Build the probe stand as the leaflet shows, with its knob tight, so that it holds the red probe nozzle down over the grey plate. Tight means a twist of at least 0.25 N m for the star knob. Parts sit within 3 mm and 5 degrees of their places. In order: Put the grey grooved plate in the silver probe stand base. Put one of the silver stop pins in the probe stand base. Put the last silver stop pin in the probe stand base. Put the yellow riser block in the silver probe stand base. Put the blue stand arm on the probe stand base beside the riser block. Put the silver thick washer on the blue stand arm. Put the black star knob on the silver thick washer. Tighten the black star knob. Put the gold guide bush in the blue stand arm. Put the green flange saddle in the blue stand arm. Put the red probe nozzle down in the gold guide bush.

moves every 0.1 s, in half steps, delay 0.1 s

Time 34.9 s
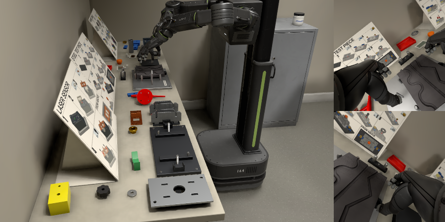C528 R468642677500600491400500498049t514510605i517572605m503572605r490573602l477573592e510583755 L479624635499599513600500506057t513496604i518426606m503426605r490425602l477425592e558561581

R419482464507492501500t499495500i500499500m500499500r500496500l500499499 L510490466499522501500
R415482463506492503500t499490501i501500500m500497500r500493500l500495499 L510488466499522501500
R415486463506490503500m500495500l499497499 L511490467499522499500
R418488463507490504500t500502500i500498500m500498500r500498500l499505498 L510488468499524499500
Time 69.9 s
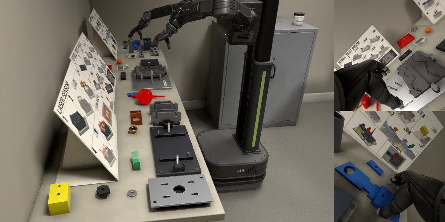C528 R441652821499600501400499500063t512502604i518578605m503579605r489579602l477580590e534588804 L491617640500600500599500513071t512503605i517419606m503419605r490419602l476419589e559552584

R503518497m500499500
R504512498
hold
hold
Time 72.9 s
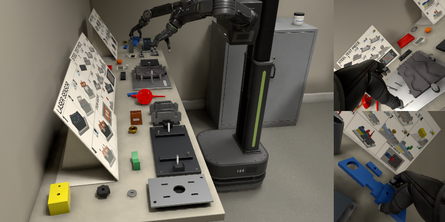C528 R441647821499600501400499500044t513510605i518567605m504567605r489567602l477563591e535585805 L491617640500600500599500513071t512503605i517419606m503419605r490419602l476419589e559552584

R507408498
R507408498
R510412495
R517426478499494499500e518468513
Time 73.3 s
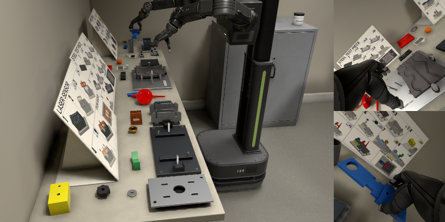C528 R442633821499600501400499500044t512511605i518567605m504567605r490567602l477563591e538579808 L491617640500600500599500513071t512503605i517419606m503419605r490419602l476419589e559552584

R529442456499486499500
R538458434500478500500
R546470420500472500500 L504500498
R548476411500468500500
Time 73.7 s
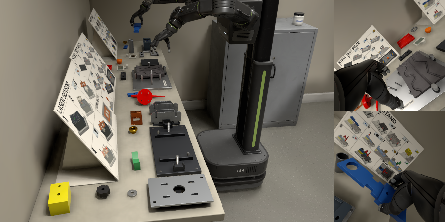C528 R445622816499600501400499494044t512511605i518567605m504567605r490567602l477563591e543575812 L491617640500600500599500513071t512503605i517419606m503419605r490419602l476419589e559551584

R549478407499468499500
R549476407499468499500
R549476407499468499500
R549478407499468499500
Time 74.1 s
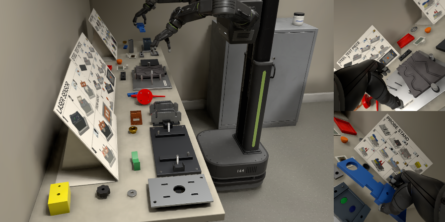C528 R453619802499600501403499476044t512511605i518567605m504567605r490567602l477563591e550574816 L491617640500600500599500513071t512503605i517419606m503419605r490419602l476419589e559551584

R551478408499468499500
R549480407499468499500
R546484404500468497500
R542488403500468497500e494490495
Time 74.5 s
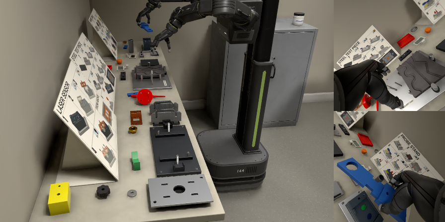C528 R461615787499600501409500459044t512511605i518567605m504567605r490567602l477563591e554574817 L491617640500600500599500513071t512503605i517419606m503419605r490419602l476419589e559551584

R539494400499468499500
R536496401499468499500
R536498401499470499500
R536500401499470499500
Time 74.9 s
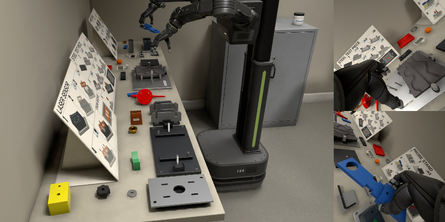C528 R466614773500600501416500446044t512511605i518567605m504567605r490567602l477563591e553573817 L491617640500600500599500513071t512503605i517419606m503419605r490419602l476419589e559552584

R536500401499470499500
R535498399499468499500t502534490m500489497e469488480
R535496399499468499500 Le500498506
R535496402500470500500
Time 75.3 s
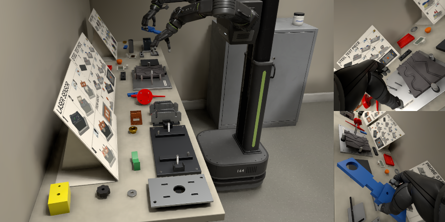C528 R473614754500600501428501430044t512511605i518567605m504567605r490567602l477563591e549572815 L491617640500600500599500513071t512503605i517419606m503419605r490419602l476419589e559552584

R535496405500470500500
R533498419500474500500
R525498437497480500500
R517498461497488500500
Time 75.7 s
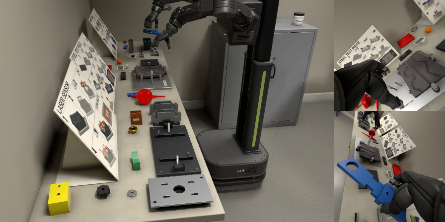C528 R477614740500600501440501420044t512511605i518567605m503567605r490567602l477563591e543570811 L491617640500600500599500513071t512503605i517419606m503419605r490419602l476419589e559551584

hold
hold
hold
hold
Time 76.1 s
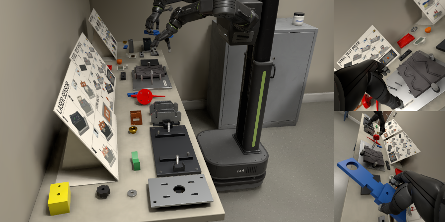C528 R480614734500600500446500416044t512511605i518567605m503567605r490567602l477563591e541570809 L491617640500600500599500513071t512503605i517419606m503419605r490419602l476419589e559551584

hold
hold
R501500501
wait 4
B501503500
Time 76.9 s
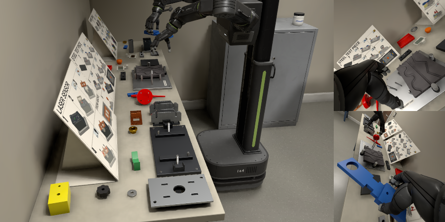C528 R479614734500600500446500416044t512511605i518567605m503567605r490567602l477563591e541570809 L491617640500600500599500513071t512503605i517419606m503419605r490419602l476419589e559551584

B502508500
B503514500
B504519500
B505525500
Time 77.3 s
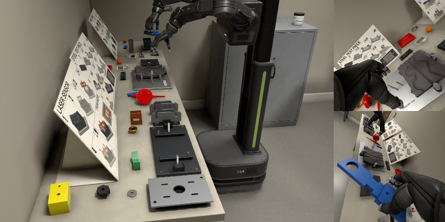C528 R479614731500600500446500416044t512511605i518567605m503567605r490567602l477563591e541570806 L491616637500600500599500513071t512503605i517419606m503419605r490419602l476419589e559551581

B506531500
B508536500
B509541500
B510546500
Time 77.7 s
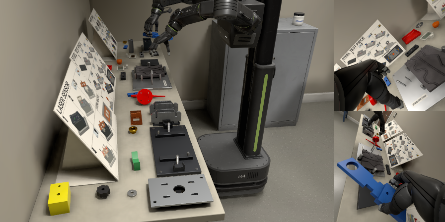C528 R478614721500600500446500416044t512511605i518567605m503567605r490567602l477563591e540570794 L490617627500600500599500513071t512503605i517419606m503419605r490419602l476419589e558551569

B510551500
B511555501
B512559501
B513562500
